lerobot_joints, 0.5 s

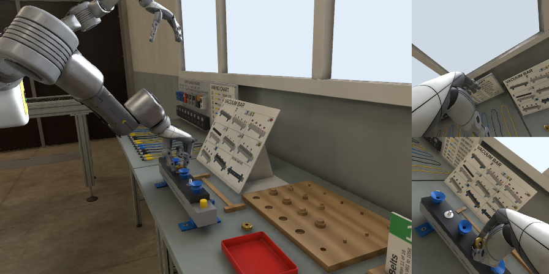R joints 26 95 -63 131 24 -39 77, 498 -417 95, -1 1 -100, 100 6 -1, 12, tips 15 31 134, 16 69 135, 7 48 68, -11 46 60. L joints 111 37 -67 69 -102 90 -124, 674 -30 506, 0 0 -100, -100 0 0, 104, tips 9 10 133, 25 -112 135, 6 -113 135, -11 -113 131. Torso joints 755. Camera 85 -1242 415, 51 82 -24, 84 -54 -5
{"right_j1.pos": 25.8, "right_j2.pos": 94.9, "right_j3.pos": -62.9, "right_j4.pos": 130.5, "right_j5.pos": 23.9, "right_j6.pos": -39.0, "right_j7.pos": 77.3, "right_grip.pos": 11, "right_thumb_x.pos": 15.3, "right_thumb_y.pos": 30.7, "right_thumb_z.pos": 133.9, "right_index_x.pos": 16.3, "right_index_y.pos": 69.0, "right_index_z.pos": 135.1, "right_middle_x.pos": 7.5, "right_middle_y.pos": 48.3, "right_middle_z.pos": 68.0, "right_ring_x.pos": -10.8, "right_ring_y.pos": 46.2, "right_ring_z.pos": 60.4, "left_j1.pos": 111.3, "left_j2.pos": 36.5, "left_j3.pos": -67.2, "left_j4.pos": 69.1, "left_j5.pos": -101.7, "left_j6.pos": 89.7, "left_j7.pos": -123.9, "left_grip.pos": 100, "left_thumb_x.pos": 8.8, "left_thumb_y.pos": 9.9, "left_thumb_z.pos": 133.1, "left_index_x.pos": 24.9, "left_index_y.pos": -112.5, "left_index_z.pos": 134.8, "left_middle_x.pos": 6.5, "left_middle_y.pos": -112.6, "left_middle_z.pos": 135.3, "left_ring_x.pos": -11.4, "left_ring_y.pos": -113.2, "left_ring_z.pos": 131.3, "t1.pos": 755.5}

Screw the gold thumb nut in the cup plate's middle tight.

{"right_j1.pos": 28.3, "right_j2.pos": 79.8, "right_j3.pos": -57.7, "right_j4.pos": 135.2, "right_j5.pos": 27.9, "right_j6.pos": -89.2, "right_j7.pos": 115.3, "right_grip.pos": 0, "right_thumb_x.pos": 15.7, "right_thumb_y.pos": 41.1, "right_thumb_z.pos": 131.0, "right_index_x.pos": 18.5, "right_index_y.pos": 58.0, "right_index_z.pos": 132.2, "right_middle_x.pos": 7.5, "right_middle_y.pos": 48.5, "right_middle_z.pos": 68.1, "right_ring_x.pos": -10.8, "right_ring_y.pos": 45.5, "right_ring_z.pos": 60.8, "left_j1.pos": 111.3, "left_j2.pos": 36.6, "left_j3.pos": -67.2, "left_j4.pos": 69.1, "left_j5.pos": -101.7, "left_j6.pos": 89.7, "left_j7.pos": -123.9, "left_grip.pos": 100, "left_thumb_x.pos": 8.8, "left_thumb_y.pos": 9.9, "left_thumb_z.pos": 133.1, "left_index_x.pos": 24.9, "left_index_y.pos": -112.5, "left_index_z.pos": 134.8, "left_middle_x.pos": 6.5, "left_middle_y.pos": -112.6, "left_middle_z.pos": 135.3, "left_ring_x.pos": -11.4, "left_ring_y.pos": -113.2, "left_ring_z.pos": 131.3, "t1.pos": 755.5}
